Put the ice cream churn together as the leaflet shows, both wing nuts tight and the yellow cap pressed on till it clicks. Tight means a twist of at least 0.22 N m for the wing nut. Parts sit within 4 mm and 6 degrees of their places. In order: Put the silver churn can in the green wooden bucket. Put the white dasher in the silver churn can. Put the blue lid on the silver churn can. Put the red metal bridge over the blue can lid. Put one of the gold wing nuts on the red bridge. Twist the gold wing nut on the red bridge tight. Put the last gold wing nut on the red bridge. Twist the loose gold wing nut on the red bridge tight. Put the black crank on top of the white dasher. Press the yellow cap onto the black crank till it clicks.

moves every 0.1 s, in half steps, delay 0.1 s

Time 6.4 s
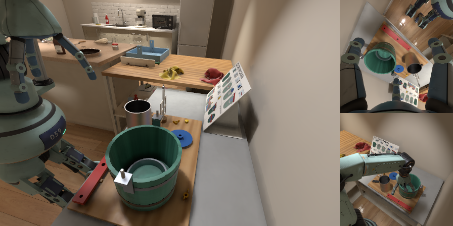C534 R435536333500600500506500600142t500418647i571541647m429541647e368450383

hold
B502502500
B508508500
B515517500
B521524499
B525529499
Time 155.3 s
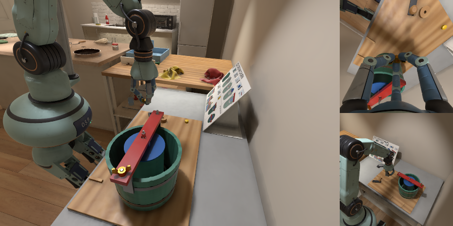C534 R481573380500600500600500498012t500488646i512507647m486507647e415456397

R501490498500404500500
R501490498500404500500
R499490497500402500500
R499490497499404502500
R500490500499404502500
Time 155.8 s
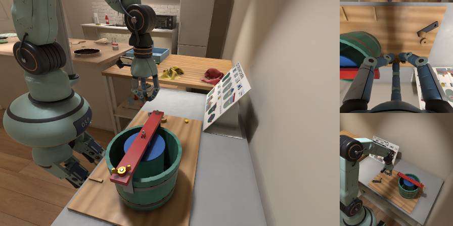C534 R481570379500600500556500583012t500488646i512507647m486507647e413455398

R500492500500404500500
R500492500500402500500
R501490498500404500500
R501488498500406500500
R501486498500404500500
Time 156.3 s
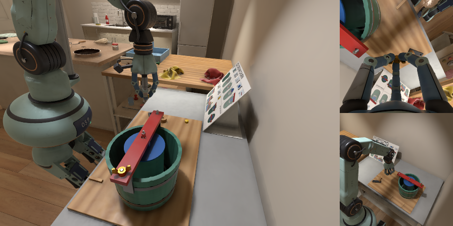C534 R481567379500600500470500595012t500488646i512507647m486507647e412455398

R502484496500404500500
R503480495500422500500
R506476489500444500500
R515468476500470500500i492496496m509498497
R525466461500490500500
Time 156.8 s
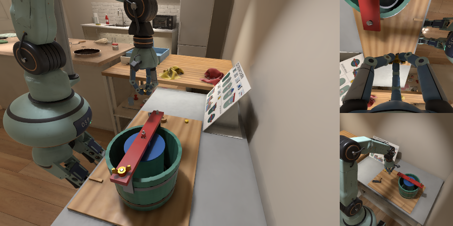C534 R482561376500600500420500560012t500488646i512507647m486507647e411454398

R534480443
R539496433
R540510431
R536518440
R523528460i491497496m508496496
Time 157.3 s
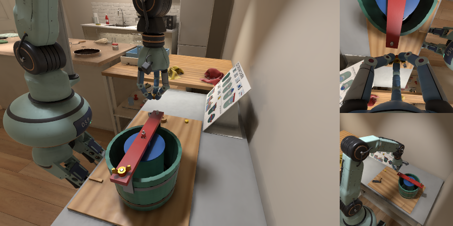C534 R492560360500600500419499559012t500488646i513506647m486508647e421459391

R510532480
R503520495
R500506500
hold
hold
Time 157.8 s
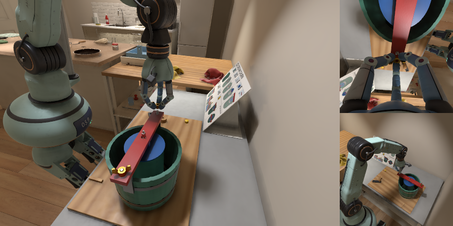C534 R494565357500600500419500559012t500488646i512507647m486507647e424461389

R500508500
R500514500
R499518497
R499518497
R498518499
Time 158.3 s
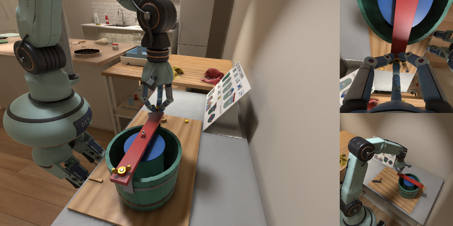C534 R494568357500600500419500559012t500488646i512507647m486507647e425462389

R500516500
R502510501
hold
hold
R500504500500546500500
R498504499501592498500
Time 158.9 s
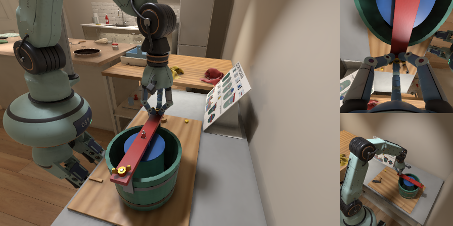C534 R493570357500600500419500559012t500488646i512507647m486507647e426463388

R498504499501612498500i490499496m507495496
R498504499500612500500
R500504500500614500500
R499502502500614500500i490501496
R497502501502612501500
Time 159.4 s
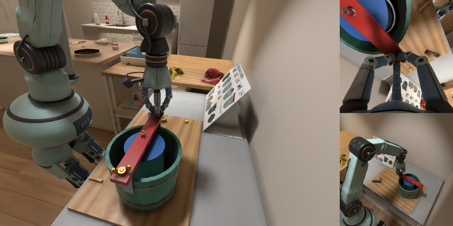C534 R493570357501600499512500599011t500488646i513505646m487508646e425462388

R499504502502614501500
R501502503500614500500
R501502503500614500500m506494496
R502502501500612500500
R500502500500612500500
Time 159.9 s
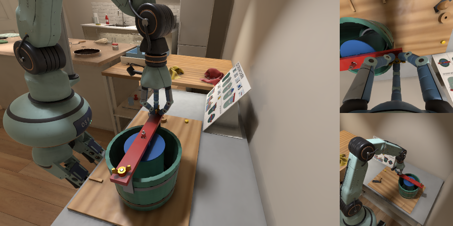C534 R493570357500600500588500548011t500488646i513506646m487508646e425462388

R501502498500612500500
R503502499500614500500
R503502499500612500500
R501502498500612500500
R502502496500612500500
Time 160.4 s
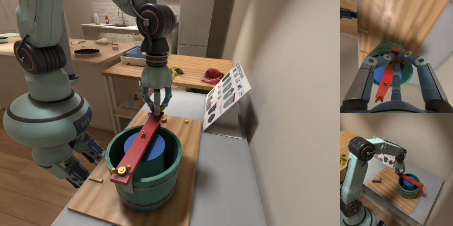C534 R493570358500600500585500448011t500488646i512506646m486507646e425462388

R502502496500612500500
R500502496500614500500
R500502496500612500500
R502502496500612500500
R500502496498614499500
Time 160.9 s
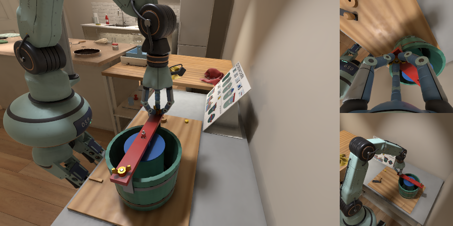C534 R493570358499600500487500401011t500487647i512505646m486507646e426463388

R500502496498612499500i491502497m506495497
R499502497500612500500
R499502497500612500500
R499502497500612500500
R499502497500612500500
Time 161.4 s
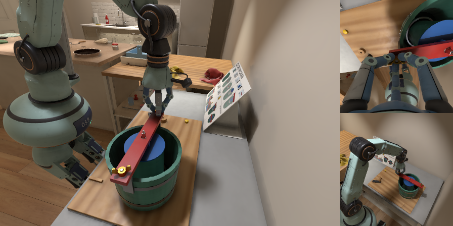C534 R494570357500600500407500462012t500487647i511506646m485506646e426463388

R499502497500604500500t500505497i493500497m508496497
R498502499500568500500
R500500500500528500500t500503498i495500498m506497498
R499500502500508500500t500501500i498500499m502499499
R499502502500504500500t500499501i501501500m499500500
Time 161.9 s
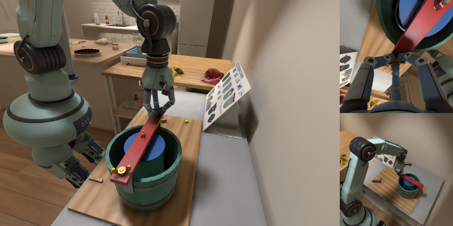C534 R494570357500600500403500523012t500488646i512507646m485507647e426463388

Rt500496501i502502500m497501500
Rt500495500i504503500m495502500
Rt500483499i514510500m486509500
Rt500483499i516511500m489508500
Rt500488500i514510500m491507500
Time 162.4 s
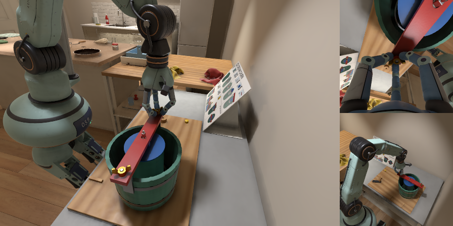C534 R494571357500600500403500525032t500476646i520511646m477511646e426463388

Rt500496500i505503500m498502500
R500498500500492500500t500500501i499499501
R500492500500454500500m501500500
R500486500500412500500t500501500m501500500
R500490500500394500500
